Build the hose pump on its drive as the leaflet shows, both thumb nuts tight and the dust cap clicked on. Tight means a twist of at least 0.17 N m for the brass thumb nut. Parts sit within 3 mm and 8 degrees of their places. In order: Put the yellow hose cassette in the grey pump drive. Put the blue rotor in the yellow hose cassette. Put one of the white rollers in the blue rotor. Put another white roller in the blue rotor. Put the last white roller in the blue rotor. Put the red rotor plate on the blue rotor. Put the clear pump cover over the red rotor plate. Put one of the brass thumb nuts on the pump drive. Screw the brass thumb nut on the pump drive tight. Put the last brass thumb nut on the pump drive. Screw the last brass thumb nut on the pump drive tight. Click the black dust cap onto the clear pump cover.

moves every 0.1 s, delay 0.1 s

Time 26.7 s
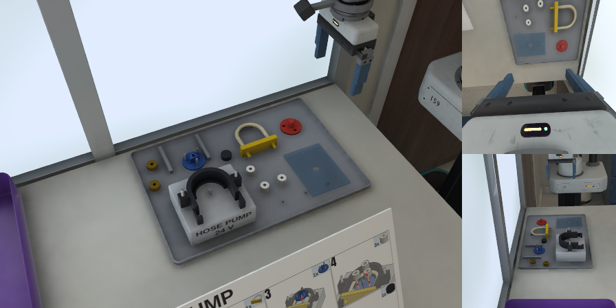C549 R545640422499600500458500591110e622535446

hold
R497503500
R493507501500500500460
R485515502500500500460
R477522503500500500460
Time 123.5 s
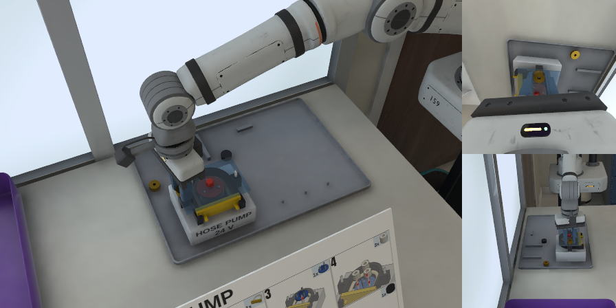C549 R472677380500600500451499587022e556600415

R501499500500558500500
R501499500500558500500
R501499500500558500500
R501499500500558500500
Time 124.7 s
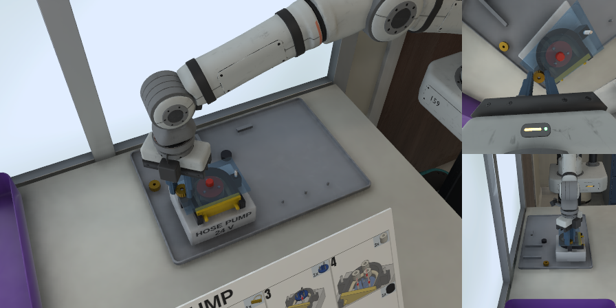C549 R472677381501600501593500464022e556600416

R500498500500542500515
R500498500500526501511
hold
hold
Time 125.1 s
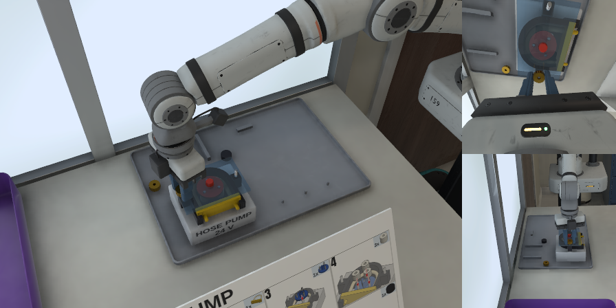C549 R472677381501600500558500419023e556600416

hold
hold
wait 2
R500500500500484499500
R500500500500467499500
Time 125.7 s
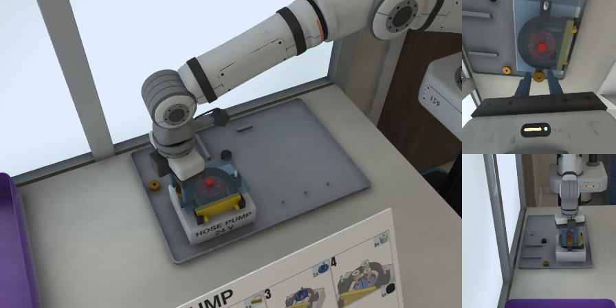C549 R472677381500600500557500418033e556599416

R500500500500453500500
R501500500500446500500
R501500500500442500500
R500500500500441500500
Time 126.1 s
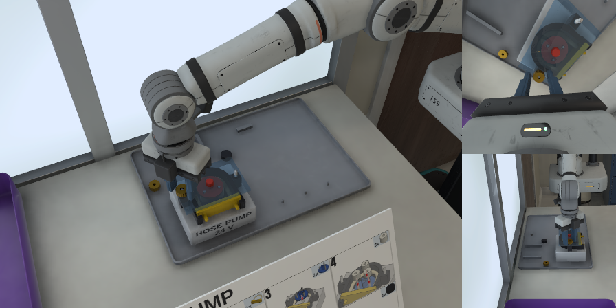C549 R472677381500600501593500463033e556600415

R500500500500441500500
R500499500500442500500
R500500500500442500500
R500500500500441500500
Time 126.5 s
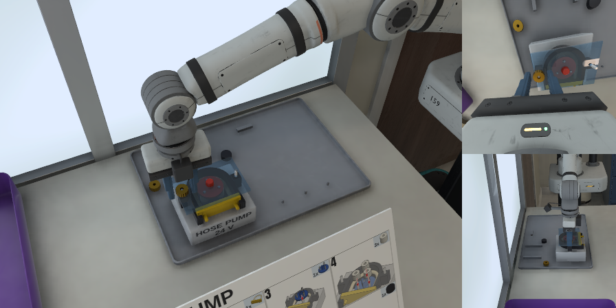C549 R471677380500600501590500544033e556600415

R500500501500441500500
R500499501500442500500
R500499500500442499500
R501499500501441499500
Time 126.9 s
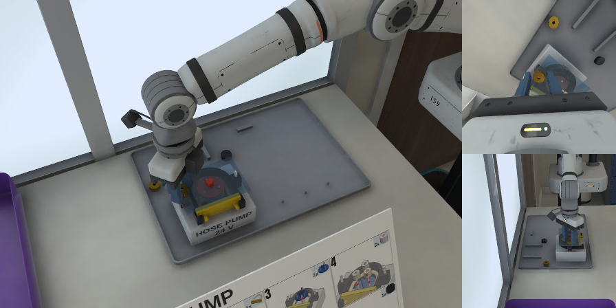C549 R471677380499600500529500596033e556599416

R500500500500441500500
R501501500500443500500
R500500500500449500500
R500500499500457500479
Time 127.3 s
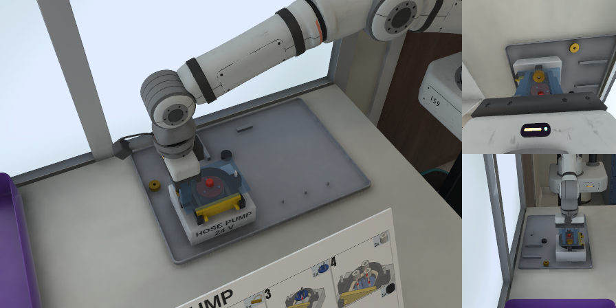C549 R472677380499600500450500587033e556600416

R500500500500474500500
hold
hold
R500499500500500500500
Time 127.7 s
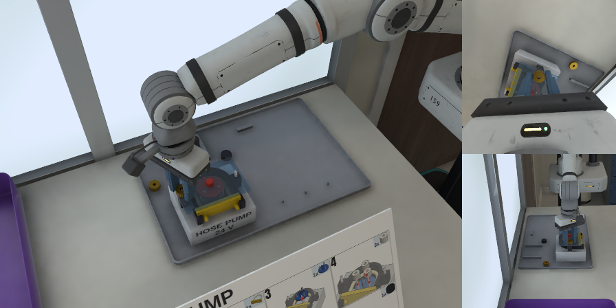C549 R472677380499600500420500560025e556600415

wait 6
R500498500
hold
hold
R500498500500516500500
R500498500500532500500
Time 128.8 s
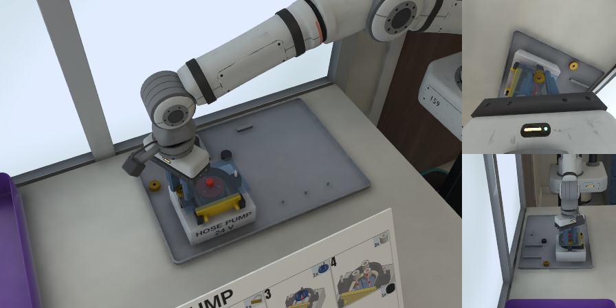C549 R472677380499600500420500561024e556600415

R500498500500546500500
R500498500500553500500
R500498500500556501500
R500498500500557501500
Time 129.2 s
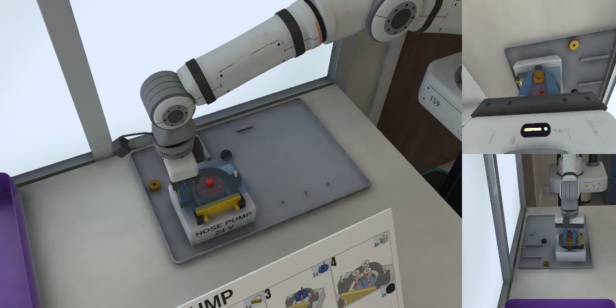C549 R472677380500600500475499597024e556600415

R500498500500557500500
R500498500500556500500
R500498500500550500500
R500498500500543501500
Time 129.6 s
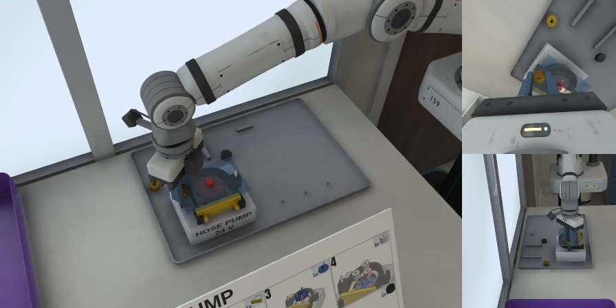C549 R471677380500600501551499586024e556600415

R500498500500533501500
R500498500500526500500
R500498500500522500500
R500498500500521500500
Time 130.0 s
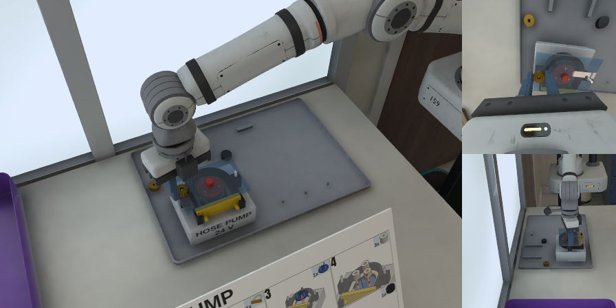C549 R471677380500600501583499555024e556600415

R500498500500521500500
R500498500500521500500
R500498500500521500500
R500498500500521500500
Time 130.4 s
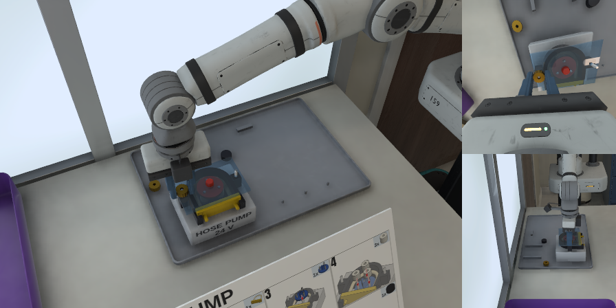C549 R471677380500600501596499529024e556600415

R500498500500522501500
R500498500500522501500
R500498500500521500500
R500499500500520500500
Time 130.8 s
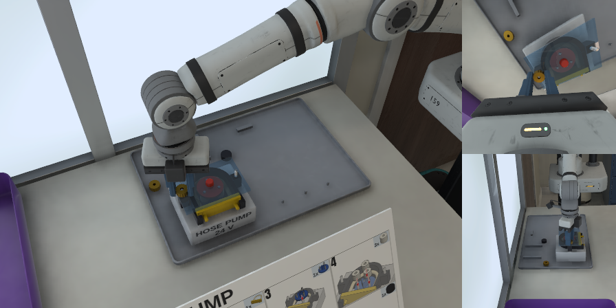C549 R471677381500600501600500499022e556600415

R500499500500521500500
R500499500500521500500
R500499500500517500500
R500499500500512501500
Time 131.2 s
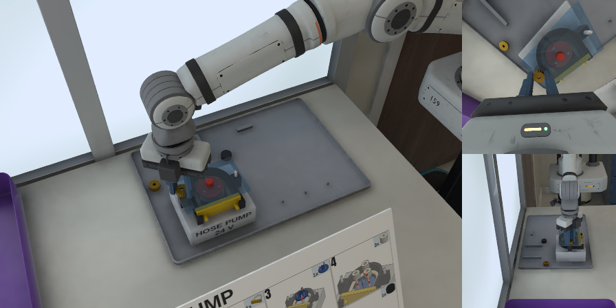C549 R471677381501600501596499472022e556600415

R500500500500495500500
hold
hold
hold
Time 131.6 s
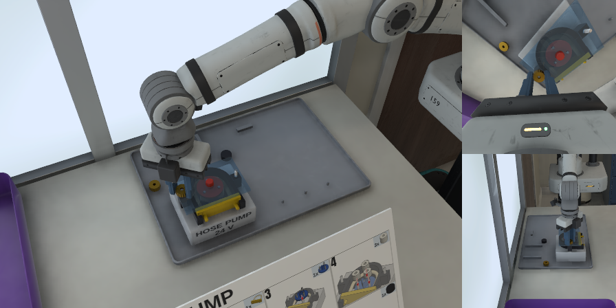C549 R471677381501600501596500473022e556600415

hold
R500500500500499500514
R500500500500499500510
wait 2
R501499501
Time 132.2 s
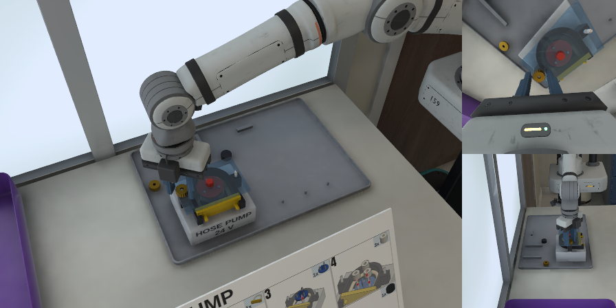C549 R471677381501600501596500473032e556601415

hold
hold
R500500500
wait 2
R500493500
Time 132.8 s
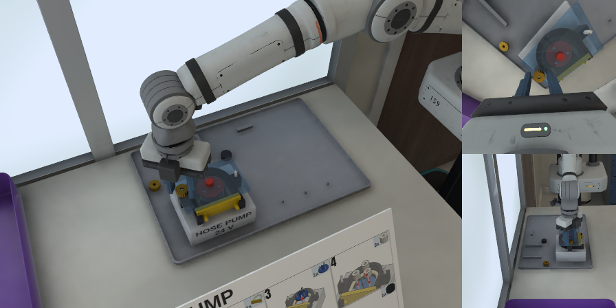C549 R471677381501600501596499474032e556600415

R500486500500499500500
R499485502500494500500
R498489503501488500500
R495494505501481500500
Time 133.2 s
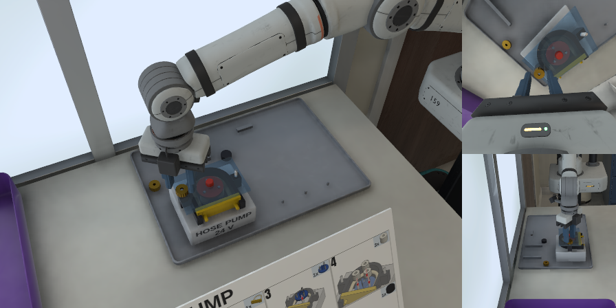C549 R471672381501600501598499479032e556599416

R494497506502475500500
R493499509502469500500
R493501509502465500500
R492502510502462501500
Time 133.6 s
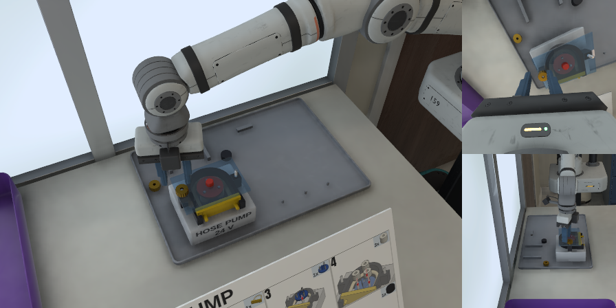C549 R468671384500600504599500517032e555601416

R491503511503460501500
R490504512503459502500
R489505512502458502500
R488506512502457502500
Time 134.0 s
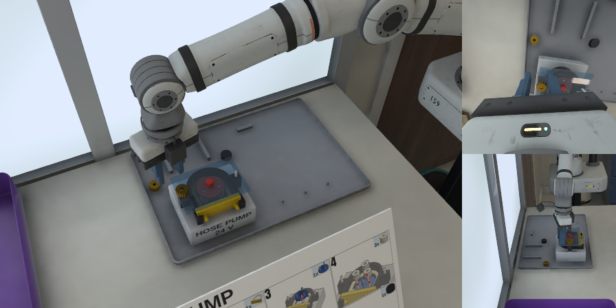C549 R465673388495600506574500567032e554603418

R487506512502457502500
R487508512501460502500
R488509512500462503500
R490510511500466503500
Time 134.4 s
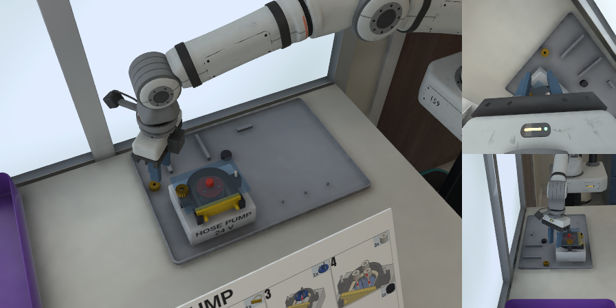C549 R460676392490599503525500597032e553603421

R491509509500469502500
R491510509500475502500
R492512509500481502500
R493518508500489501500
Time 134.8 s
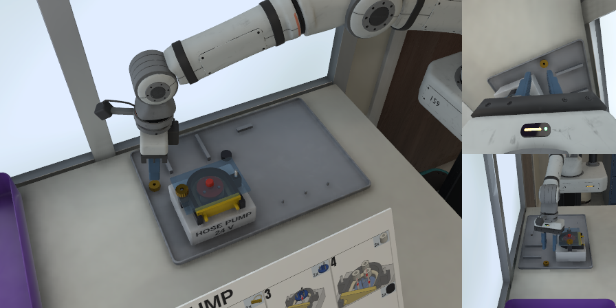C549 R456680396486599498485500599032e551604424

R493524508500495500500
R495524506
R498517503
R501508500
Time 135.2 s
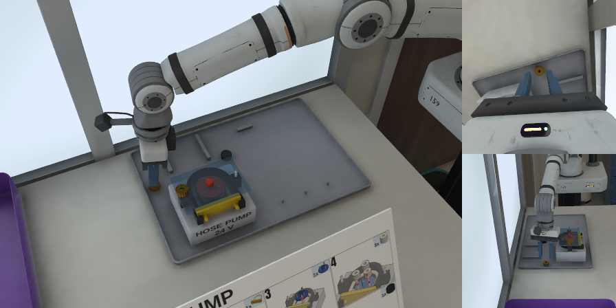C549 R454689399486599497478500597032e549611426

hold
hold
hold
R500505500
R500510500
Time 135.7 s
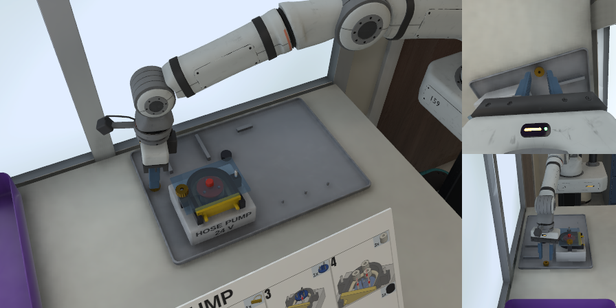C549 R454690399486599497478500598032e549612426

R500512500
R500509500
hold
hold
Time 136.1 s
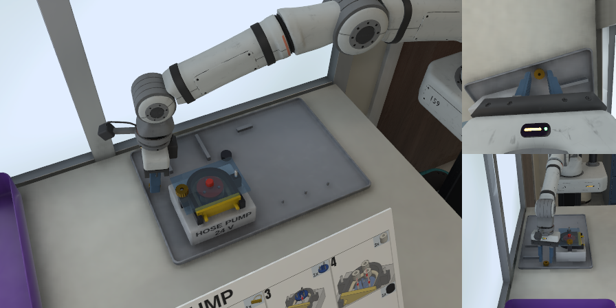C549 R454694399486599497478500598032e548614426

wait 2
R500500500
R500501501
R500503501
R501504501
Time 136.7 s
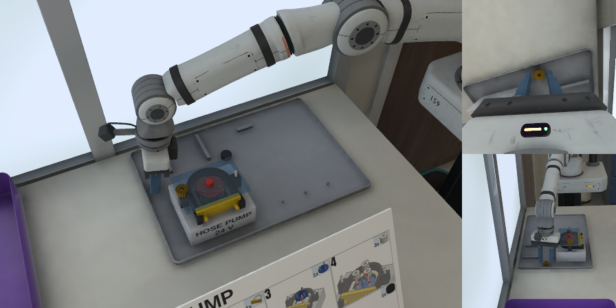C549 R454695399486599497478500598032e548614426

R501503500
R500503500
R500503500
hold
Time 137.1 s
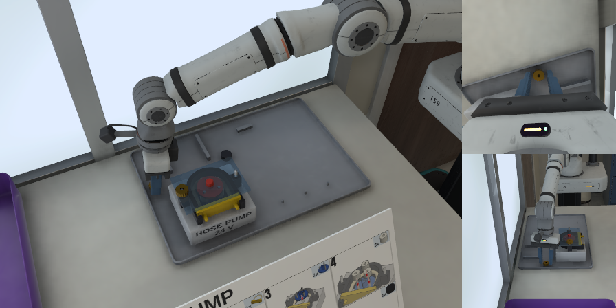C549 R454697399486599497478500598032e548615426

hold
hold
R500500500500500500485
hold
hold
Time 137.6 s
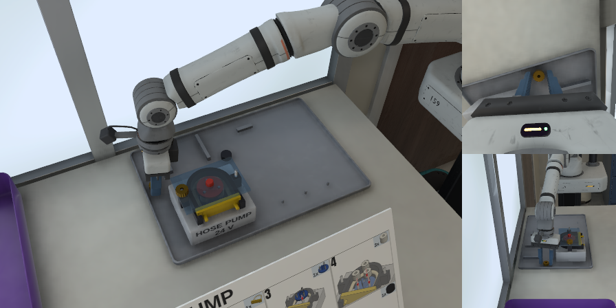C549 R454697399486599497478500598032e548615426

hold
hold
hold
R500499500500500500492
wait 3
R501492500
R501482500
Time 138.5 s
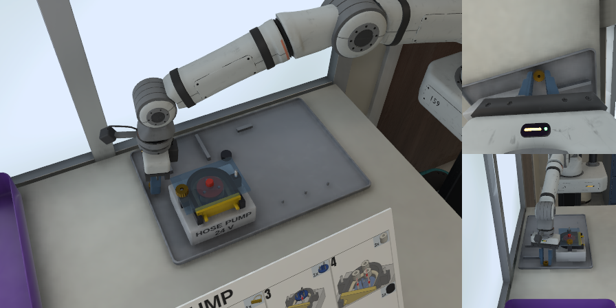C549 R454697399486599497478500598023e548615426

R503468499
R508458499
R521451497
R536450494
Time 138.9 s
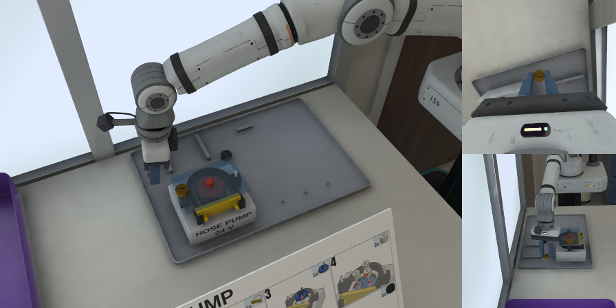C549 R455686399486599497478500598023e550607426

R551458491
R561470489501500500500
R564482489
R560490489
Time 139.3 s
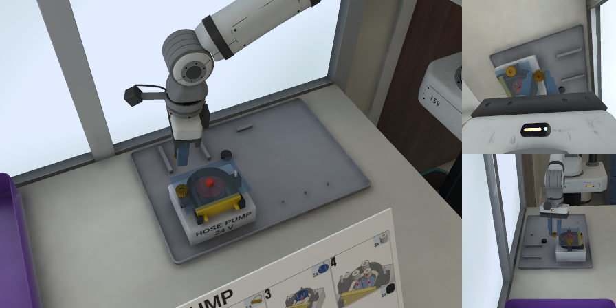C549 R474669395485599497478500598023e564578425

R551499491
R540506493
R524511496
R510513498
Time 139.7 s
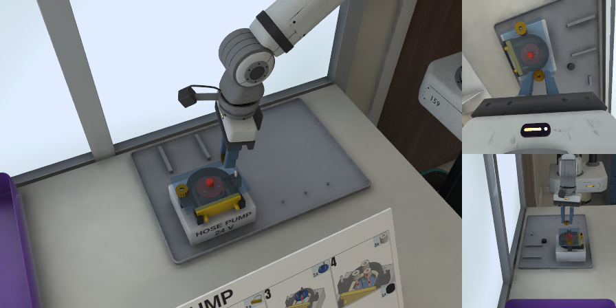C549 R495668392485599498478499598023e577563425

R502509499
R500504500
hold
hold
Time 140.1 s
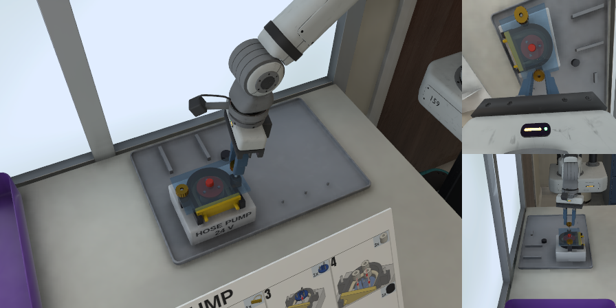C549 R497672391486599498478499598023e577563424

hold
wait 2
R500502500
R500503500
R500503501
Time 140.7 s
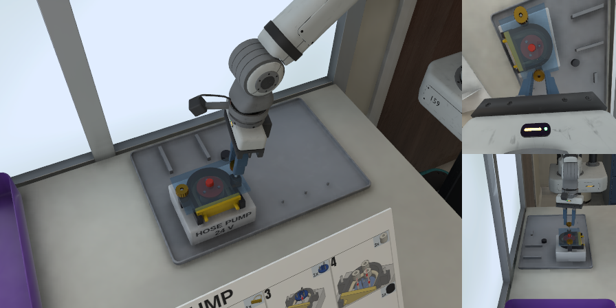C549 R497672391486599498478499598023e577563424

R500502501
R500502500
R500503500
R500504500
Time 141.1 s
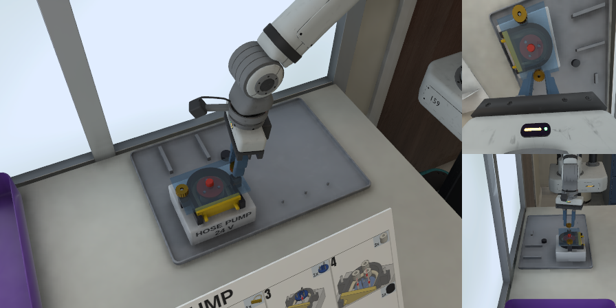C549 R497673391486599498478499598023e576564424

R500505500
R500504500
hold
R500500500
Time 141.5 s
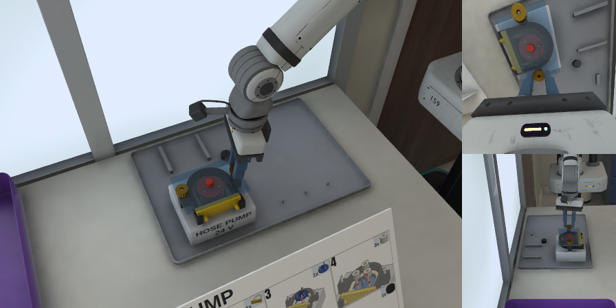C549 R497675391486599498478499598023e576564423

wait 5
R500500500500500500515
R500500500500500500511
hold
hold
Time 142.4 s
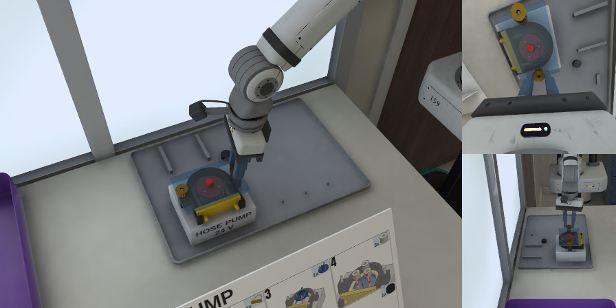C549 R497675391486599498478499598027e576564423

hold
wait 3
R501501500501500492500
R501502500502500486500
R500502500502500488500
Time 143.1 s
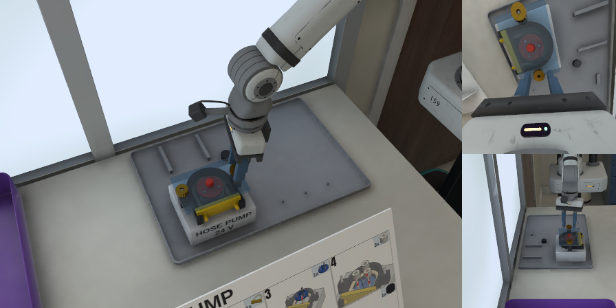C549 R498675391489599498478499598034e575566423

hold
hold
R500500500
R499501500500498500500
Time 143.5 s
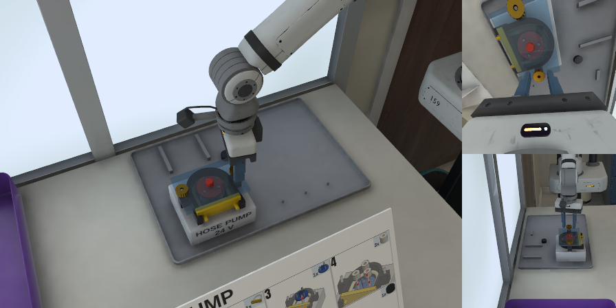C549 R497675391499600500478500598034e571570423

R500500500500486500500
R500499500500471500500
R500500500500459500500
R500500500500452500500
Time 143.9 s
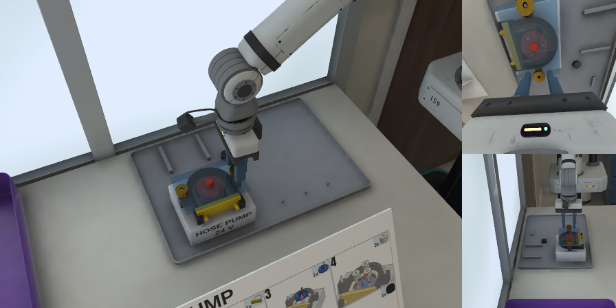C549 R497675391499600500459500591034e571570423

R501500500500449500500
R500500500500447500500
R500500500500447500500
R500500500500448500500
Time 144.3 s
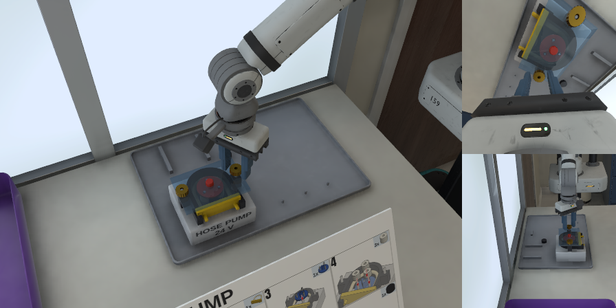C549 R498676391500600499410500544034e571570422

R500499500500448500500
R500499500500448501500
R500500500500447501500
R501500500500447500500
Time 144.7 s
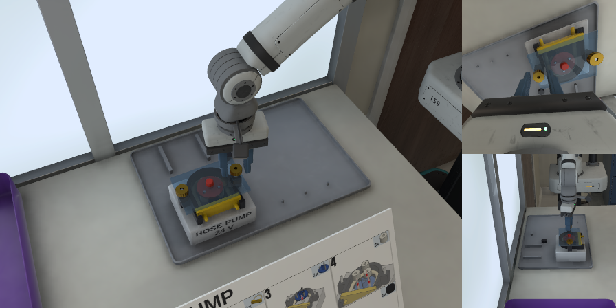C549 R498676392500600499404500472034e571570422

R500500500500448500500
R500500500500448500500
R500500500500448500500
R500500500500449500500
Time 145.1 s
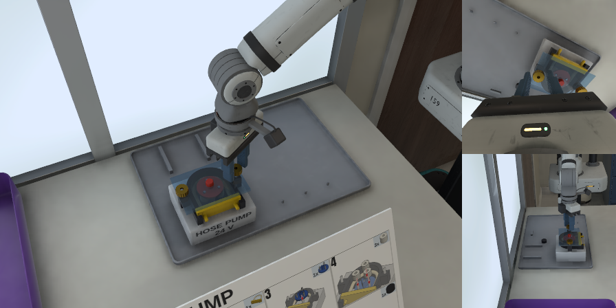C549 R498676392500600499448500414034e571570422

R500500500500454500500
R500499500500462500482
R500499500500477500500
hold
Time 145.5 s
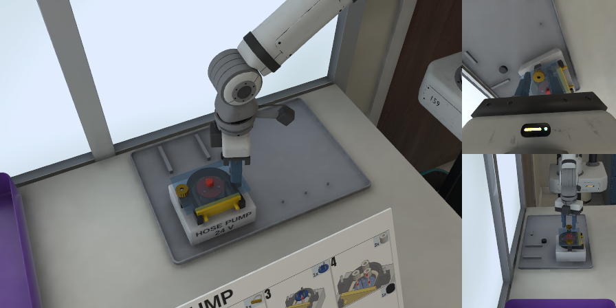C549 R497676392501600500510500401034e571570422

hold
R501500500500500500500
hold
R501500500500500500492
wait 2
R501500500500515500500
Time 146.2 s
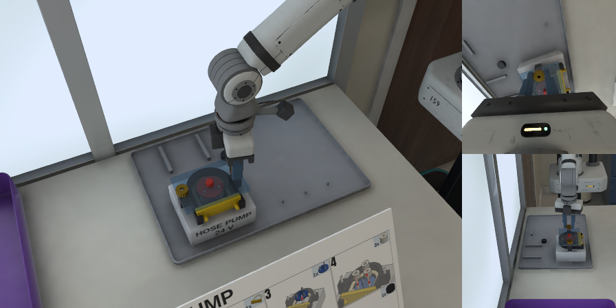C549 R497676392500600500518500402022e571570422

R501500500500532500500
R501500500500547500500
R501500499500554500500
R501500499500558500500
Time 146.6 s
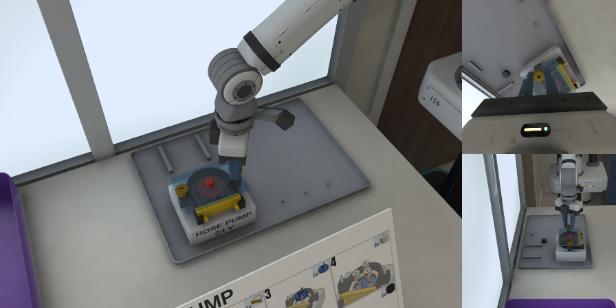C549 R498676392500600500481500402022e571570422

R501500499500558500500
R501500499500559500500
R501500499500559500500
R501500499500559500500
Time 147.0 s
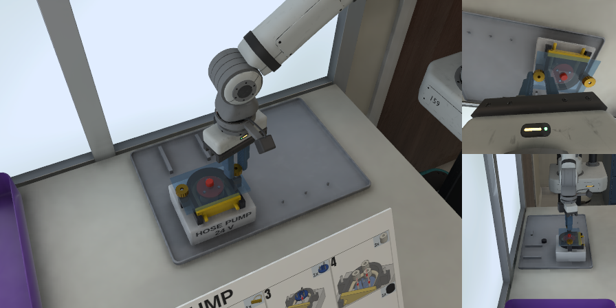C549 R498676392500600500416500446022e571570422

R501500499499558500500
R500500499499558500500
R500500499500558500500
R500500499500559500500
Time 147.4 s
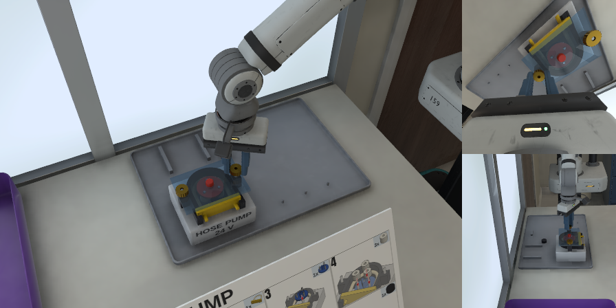C549 R498676392499600500403500524022e571570422

R500500499500559500500
R500500499499558500500
R500499499499558500500
R499500499500558500500
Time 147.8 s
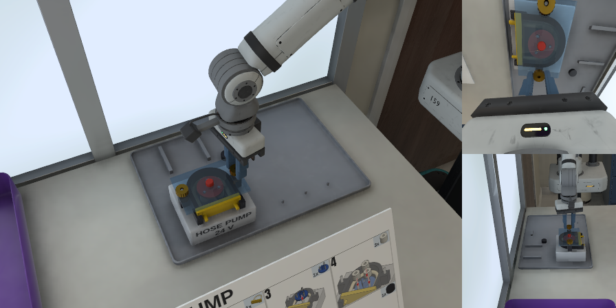C549 R498676391500600500451500587022e571570422

R499500499500558500500
R499500500500558500500
R499500500500558500500
R499500500500558501500
